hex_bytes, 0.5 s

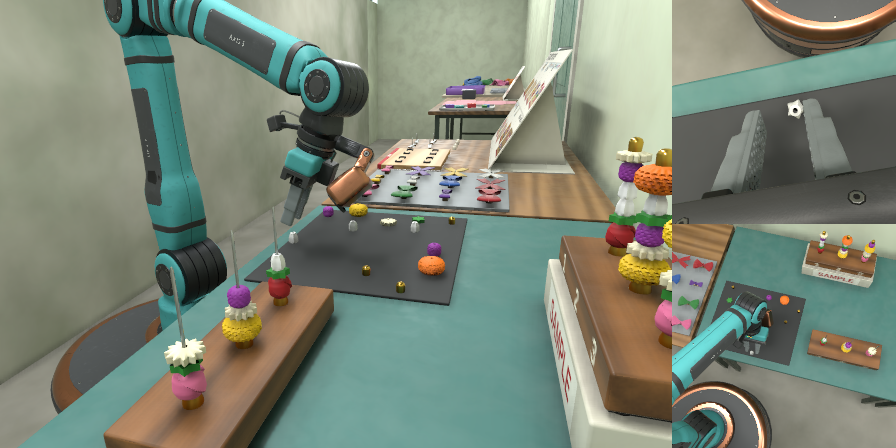R -84 241 769, -36 93 10, 30 1 95, 29. Camera 301, -1 32 95, 100 4 0

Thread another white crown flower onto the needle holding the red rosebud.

80D81A80F800800800BC2
